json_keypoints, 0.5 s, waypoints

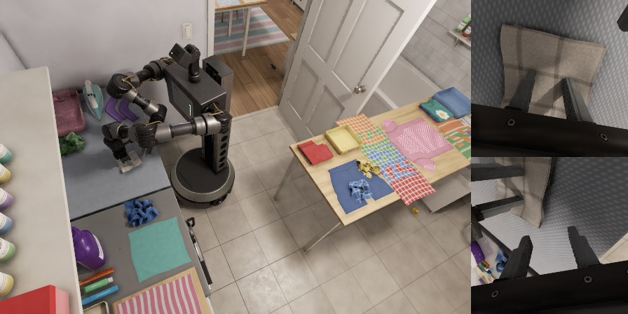R 427 32 896, 56 18 -81, -77 -25 -59, 51. L 527 -7 856, -17 3 -99, 12 99 1, 38. Base. Camera 692 984 2238, -42 -38 -83, -77 64 9
{"right": {"points": [360.0, 9.9, 993.2, 454.1, 40.9, 916.9, 399.9, 23.1, 875.4]}, "left": {"points": [547.1, -10.6, 974.6, 530.4, 21.7, 856.6, 523.5, -35.8, 856.1]}, "base": [0.0, 0.0, 0.000]}

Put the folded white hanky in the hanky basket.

{"right": {"points": [360.1, 9.9, 993.3, 454.2, 40.9, 916.9, 400.1, 23.1, 875.5]}, "left": {"points": [546.7, -10.7, 973.8, 529.9, 21.7, 855.9, 522.9, -35.7, 855.3]}, "base": [-22.6, 0.0, 0.000]}
